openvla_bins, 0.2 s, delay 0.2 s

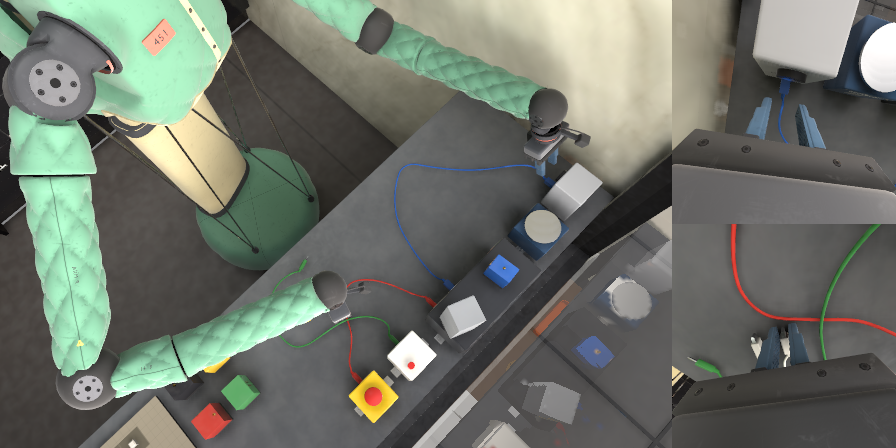R 0 211 1326, 9 30 95, 44 84 -31, 14. L 541 -151 1298, 33 52 79, -72 68 -15, 35. Base. Camera 1336, -9 -31 -95

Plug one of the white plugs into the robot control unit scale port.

128 128 128 128 128 128 0 128 128 128 128 128 128 78 128 128 128
